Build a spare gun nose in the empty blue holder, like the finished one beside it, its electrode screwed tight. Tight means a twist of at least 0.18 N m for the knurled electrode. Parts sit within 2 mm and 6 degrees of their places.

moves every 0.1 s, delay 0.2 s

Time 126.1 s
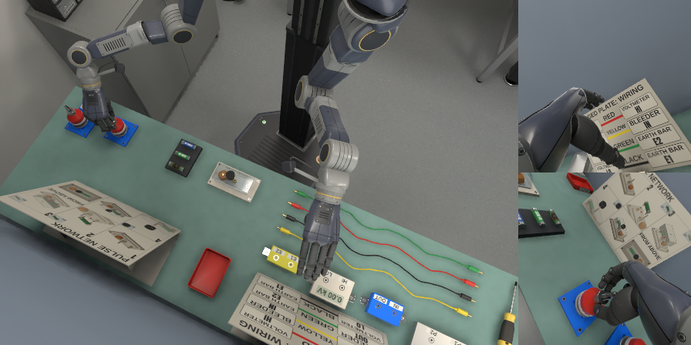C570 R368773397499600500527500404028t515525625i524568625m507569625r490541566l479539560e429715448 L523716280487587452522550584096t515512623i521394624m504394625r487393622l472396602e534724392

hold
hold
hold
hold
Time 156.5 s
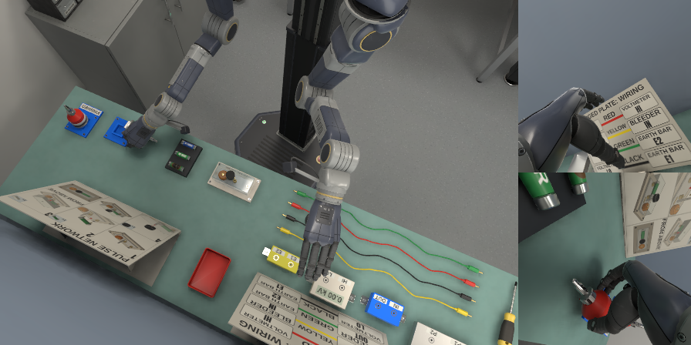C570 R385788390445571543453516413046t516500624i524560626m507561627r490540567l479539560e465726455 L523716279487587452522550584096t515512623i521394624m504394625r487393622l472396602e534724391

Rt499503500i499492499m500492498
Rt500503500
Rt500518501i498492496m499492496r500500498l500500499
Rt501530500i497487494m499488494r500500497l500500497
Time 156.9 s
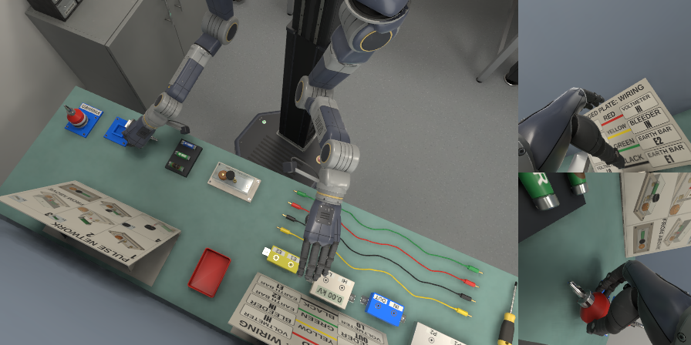C570 R385787390444571544453516413044t515497624i524556627m507556626r490540567l479539560e464726455 L524716279487587452522550584096t515512623i521394624m504394625r487393622l472396602e534724391

Rt502539497i496484492m499485491l501500497
Rm499485492r500500497
Rt503537497r500500497l501501497
Rt504537497i497485494
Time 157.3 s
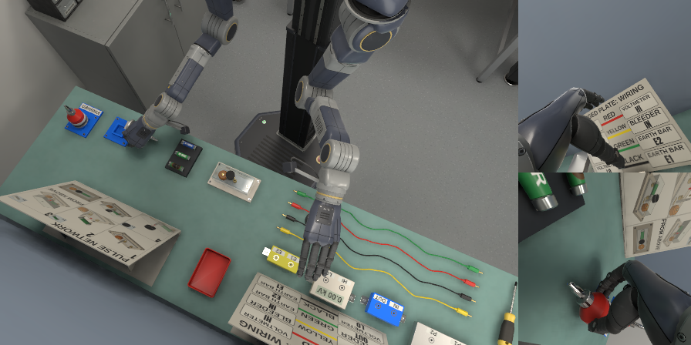C570 R385787390444571543453516413038t513500624i523553625m509554624r490540564l479539557e464726455 L524716279487587452522550584096t515512623i521394624m504394625r487393622l472396602e534724391

Rt506536496i497482493m498489495r500500497
Rr499500497l500500498
Rl500500498
Rt506538495m500490494r500501497
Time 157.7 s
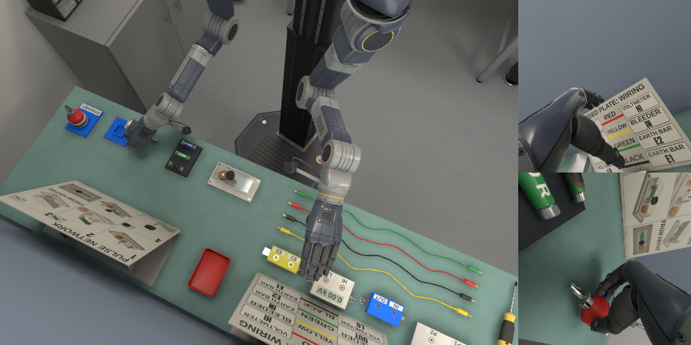C570 R387787389445572543453517413032t510502624i525550624m505548623r491540560l479540554e464726455 L524716279487587452522550584096t515512623i521394624m504394625r487393622l472396602e534724391

Rt507540494i494486494m500487493r500501498l500501498
Rt507540494m500486493
Rt507541493r499501499
Rt507540493i493488495l500501499
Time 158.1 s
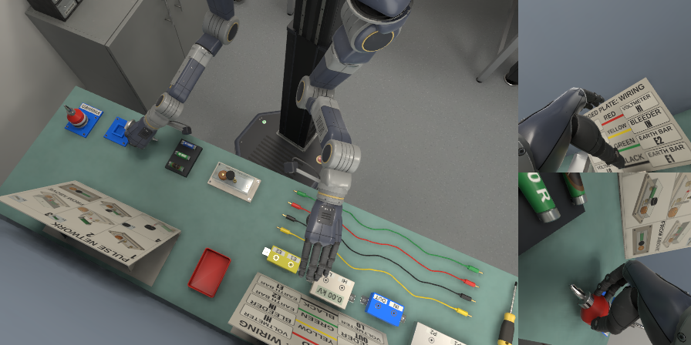C570 R387787389445572543453516413029t510504624i527548624m505548624r490541557l478540552e464726455 L524716279487587452522550584096t515512623i521394624m504394625r487393622l472396602e534724391

Rt510534494i496495498m499487491r500502499
hold
Rt512530495i498497498m499489492l501500500
Rt512529495m499490492
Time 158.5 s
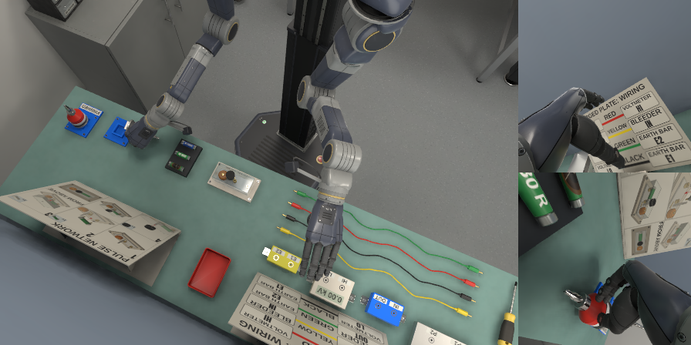C570 R388785389445571545452517414010t505518622i520540621m506546625r490542556l477542551e464726455 L525716279487587452522550584096t515512623i521394624m504394625r487393622l472396602e534724392

R496503500500500500500t511523495i500496497
Rt511521495i499494497m498487492
Rt511517495m498486492
Rt511518495i500494497m498488492
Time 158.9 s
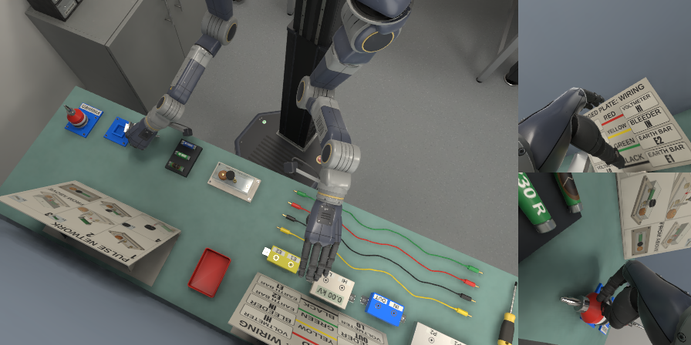C570 R388785387446571545452518414000t505532620i520541621m507548625r490543556l477541551e463726454 L523716279487587452522550584096t515512623i521394624m504394625r487393622l472396602e534724392

Rt512519494m497487492
R494500506t512520494i499497498m498489492
R494500505500499501500i500495497
Ri499493497m497487492
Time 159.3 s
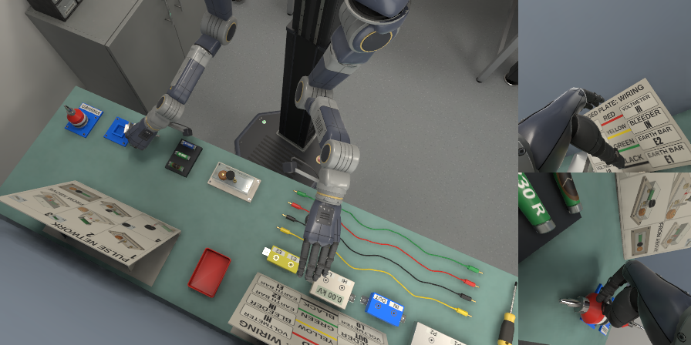C570 R388785388446571545452517414000t505533621i520542622m507547625r490543556l477541551e464726455 L524716279487587452522550584096t515512623i521394624m504394625r487393622l472396602e534724391

R494500504t511516495i499496498m497489493
R497498501t511512497
R502495498t511509498i499501500m497493494
R506493495t510507499m497493495
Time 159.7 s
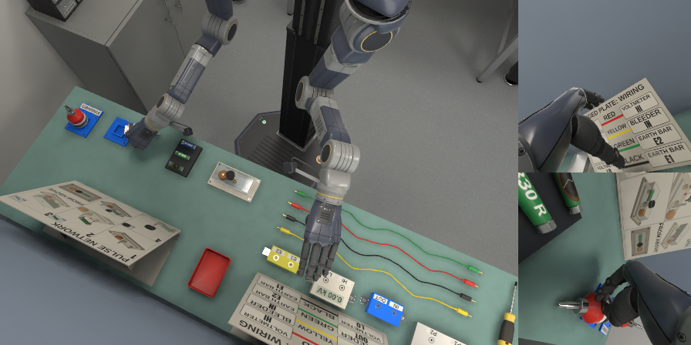C570 R389785388446571545452518414000t506534621i522542622m508549626r490543556l477541551e464726455 L524716279487587452522550584096t515512623i521394624m504394625r487393622l472396602e534724391

R509492493t508502500i500501500m498494496r499501499
R508492493i499496499m499490495
R504494494i500499500m500499499
R502496494t501500500i500499500
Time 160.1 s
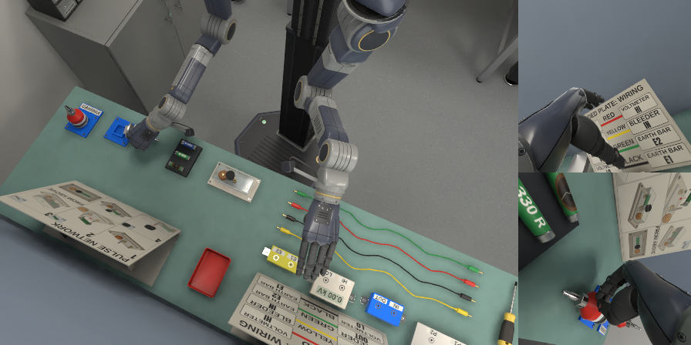C570 R391782385446571544452517414000t515535622i522545623m506545622r490543555l478541551e464726455 L523716279487587452522550584096t515512623i521394624m504394625r487393622l472396602e534724391

R501496494t500501503i501506502m500506503r500497511l501498509
R501497497t500501502
Rt501503502
R501499500t501506501
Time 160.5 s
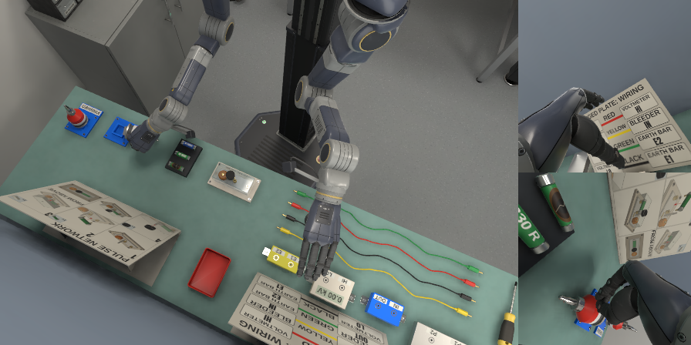C570 R391781383445571544452517414000t514534624i522547624m506549625r490540563l478539558e462726454 L523716279487587452522550584096t515512623i521394624m504394625r487393622l472396602e534724391

Rt500506500
Rt500505500
Rt500498501i502511503m500498497
Rt500482502i502525504m499490485
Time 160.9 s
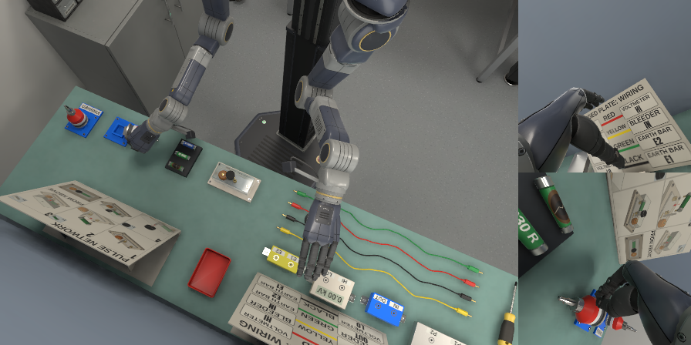C570 R392780383445571544452517414000t515538625i523549625m506550625r490541566l478539560e462726454 L523716279487587452522550584096t515512623i521394624m504394625r487393622l472396602e534724391

Rt500465502i498543502m499488466
Rt501461499i494541498m500495457
Rt501466496i492533495m501503467
Rt500479496i494519495
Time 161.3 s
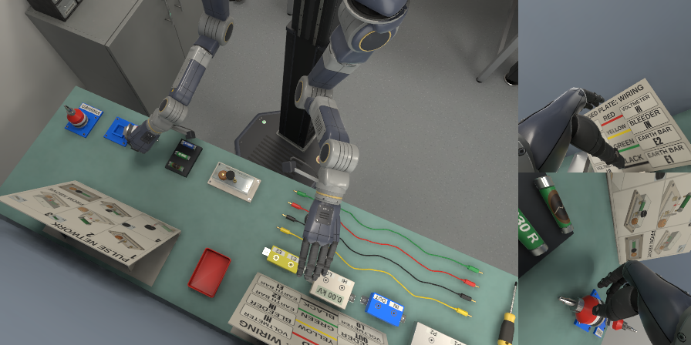C570 R392780383445571544452517414039t515509627i522587629m505538592r490541566l478539560e462726454 L523716279487587452522550584096t515512623i521394624m504394625r487393622l472396602e534724391

Ri496511496m501503495
hold
R501500502t500504501i499495501m500501499
R503502505497497498500t500513501i500488500
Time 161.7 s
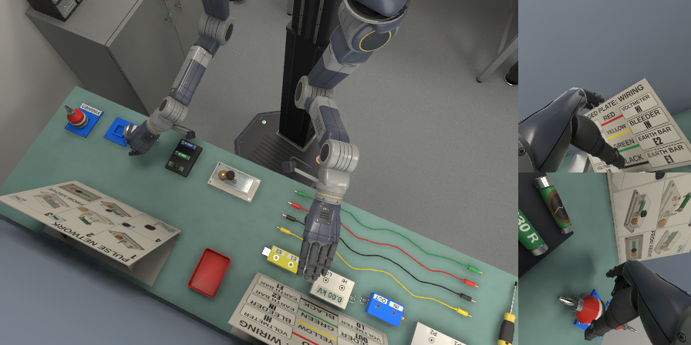C570 R392780383445571544452517414070t515488623i516603625m506543575r490541566l478539560e462726454 L523716279487587452522550584096t515512623i521394624m504394625r487393622l472396602e534724391

R505503507494494495500t500515501i500490500
R507503509493493494500t500512500
R507503509493493495500t500511500i500491500
R506504509493493495500t500513500i500488500
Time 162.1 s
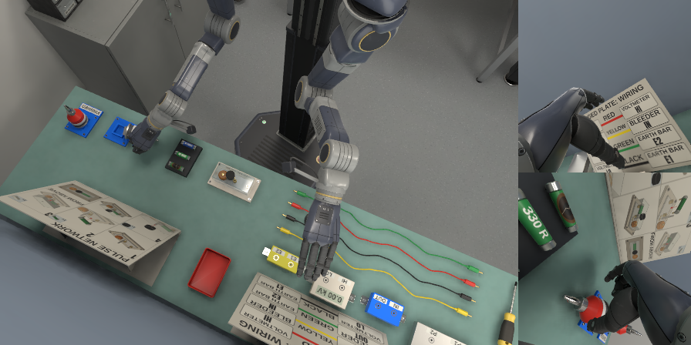C570 R393782384446576537458514410050t515502625i515590626m506544575r490541566l478539560e467726456 L523716279487587452522550584096t515512623i521394624m504394625r487393622l472396602e534724391

R506504508493493495500t500513500i500489500
R506504508493493495500t500510500i500490500
R506504509494493495500t500503500i500497500m500500499r500500499l500500499
R505504509494493495500t500499500i500497500m500499500r501500500
